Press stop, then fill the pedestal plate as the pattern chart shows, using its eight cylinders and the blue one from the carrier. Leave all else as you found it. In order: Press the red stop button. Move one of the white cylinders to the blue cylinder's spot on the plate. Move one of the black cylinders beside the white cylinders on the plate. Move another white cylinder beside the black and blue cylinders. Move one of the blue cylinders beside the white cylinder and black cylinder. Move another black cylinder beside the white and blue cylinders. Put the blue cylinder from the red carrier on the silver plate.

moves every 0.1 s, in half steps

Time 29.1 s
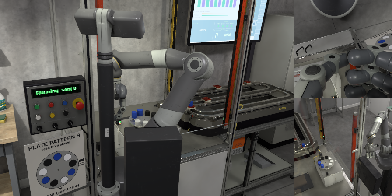C522 R467652560500600500401500490000t500500676i530514633m500515632r470514633e552575512

B500500422
B500500420
R501500502 B500500418
R501500502502502499500 B500500417
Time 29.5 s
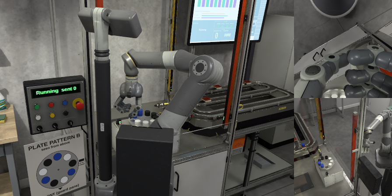C522 R487652567500600500401500515000t500500676i530514633m500515632r470514633e557575500

B500500417
R501500497500500500500 B500500417
B500500418
R500500500 B500500419
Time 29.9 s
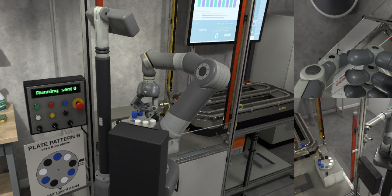C522 R505652568500600500407500537000t500500676i530514633m500515632r470514633e559575486

B500500421
B500500424
B500500428
B500500431
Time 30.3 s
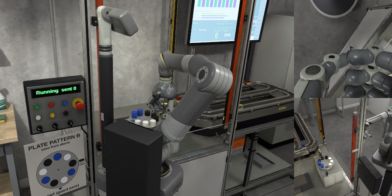C522 R527652565500600500420500560000t500500676i530514633m500515632r470514633e558575473

B500500435
B500500439
B500500444
B500500450
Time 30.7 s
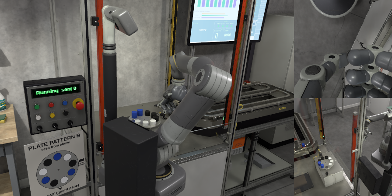C522 R541652560500600500432500573000t500500676i530514633m500515632r470514633e555575463

B500500456
B500500462
B500500468
B500500475
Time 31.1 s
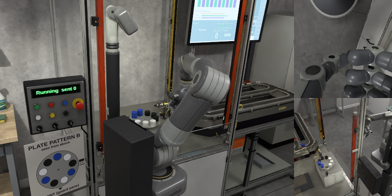C522 R548652556500600500440500580000t500500676i530514633m500515632r470514633e551575457

R498500502 B500500481
B500500488
hold
B503500500
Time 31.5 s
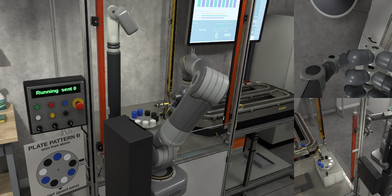C522 R551652554500600500443500582000t500500676i530514633m500515632r470514633e550575456

B509500500
B517500500
B524500501
B530500501
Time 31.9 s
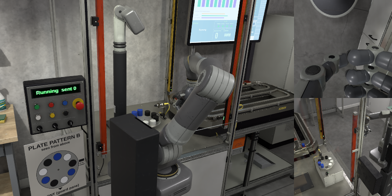C522 R558652559500600500443500582000t500500676i530514633m500515632r470514633e556575460

B536500500
B542500500
B548500500
B553500501
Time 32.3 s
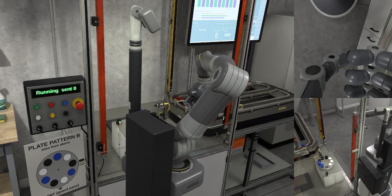C522 R574652570500600500443500582000t500500676i530514633m500515632r470514633e571575470

B558500501
B562500500
B565500500
B567500500
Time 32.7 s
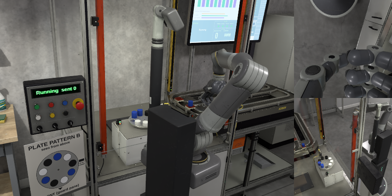C522 R596652586500600500443500582000t500500676i530514633m500515632r470514633e593575486

B569500500
B571500500
B571500501
B571500501
